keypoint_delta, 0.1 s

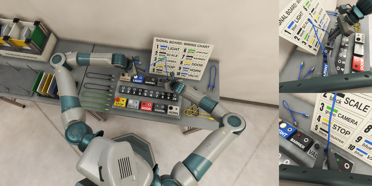R 206 1091 510, -15 80 58, 97 0 26, 13. L 26 953 507, 55 82 15, 26 0 -97, 12. Base. Camera 1157, 0 94 35, 100 0 0

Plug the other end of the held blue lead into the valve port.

R500495502512503501488503495 L501501502496499511502499488 B500500500
